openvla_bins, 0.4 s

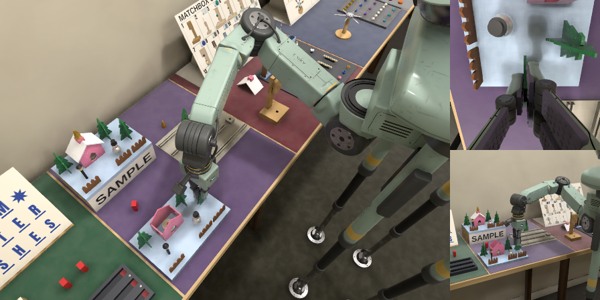R -64 117 840, -1 58 82, -78 -51 35, 2. Base. Camera 827, 0 -58 -82

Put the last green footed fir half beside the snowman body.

128 131 133 128 128 128 0 128 128 128
